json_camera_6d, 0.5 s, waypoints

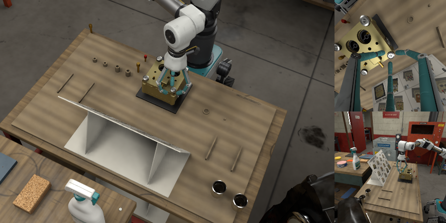R 18 -82 1415, -6 56 82, -2 82 -57, 37, tips 0 -25 200, 22 12 199, -21 12 200. Base. Camera 1250, 7 -56 -83
{"arm": {"position": [0.018, -0.082, 1.415], "rotation": [0.998, 0.049, 0.042, -0.016, 0.824, -0.566], "gripper": 0.037, "thumb": [0.000, -0.025, 0.200], "index": [0.022, 0.012, 0.199], "middle": [-0.021, 0.012, 0.200]}, "base": [0.000, 0.000, 0.000]}

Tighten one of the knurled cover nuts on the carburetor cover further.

{"arm": {"position": [0.020, -0.082, 1.416], "rotation": [0.998, 0.050, 0.041, -0.018, 0.824, -0.566], "gripper": 0.019, "thumb": [0.000, -0.018, 0.199], "index": [0.016, 0.009, 0.198], "middle": [-0.014, 0.008, 0.199]}, "base": [0.000, 0.000, 0.000]}
